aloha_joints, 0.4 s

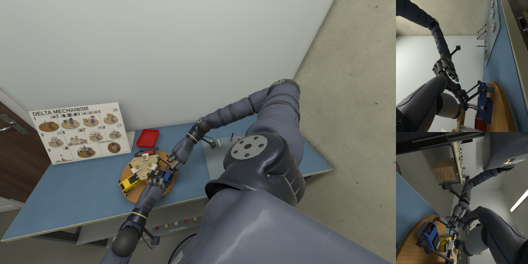R joints 49 89 -85 116 159 -42 -162, 368 -252 151, 56 48 -68, -47 85 22, 26, tips 15 27 125, 24 67 126, 6 68 125, -10 40 66, -21 39 59. L joints 22 20 -73 101 0 -3 -19, 388 -173 95, 67 -58 -46, 34 79 -51, 3, tips 15 -37 125, 24 -55 126, 7 -55 126, -10 -41 59, -21 -38 54. Torso joints 804. Base. Head -55 46. Camera 96 -67 667, 40 -57 -72, -82 -57 0
[0.389, 0.341, -1.274, 1.771, -0.008, -0.054, -0.339, 0.03, 0.015, -0.037, 0.125, 0.024, -0.055, 0.126, 0.007, -0.055, 0.126, -0.010, -0.041, 0.059, -0.021, -0.038, 0.054, 0.857, 1.559, -1.490, 2.032, 2.781, -0.737, -2.825, 0.27, 0.015, 0.027, 0.125, 0.024, 0.067, 0.126, 0.006, 0.068, 0.125, -0.010, 0.040, 0.066, -0.021, 0.039, 0.059, 0.804, 0.000, 0.000, 0.000, -0.968, 0.798]

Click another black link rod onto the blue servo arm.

[0.389, 0.342, -1.274, 1.771, -0.008, -0.055, -0.339, 0.16, 0.015, -0.030, 0.125, 0.024, -0.063, 0.126, 0.007, -0.063, 0.126, -0.010, -0.041, 0.061, -0.020, -0.038, 0.054, 0.857, 1.560, -1.490, 2.032, 2.781, -0.736, -2.825, 0.27, 0.015, 0.027, 0.125, 0.024, 0.067, 0.126, 0.006, 0.068, 0.125, -0.010, 0.040, 0.066, -0.021, 0.039, 0.059, 0.804, 0.000, 0.000, 0.000, -0.967, 0.798]
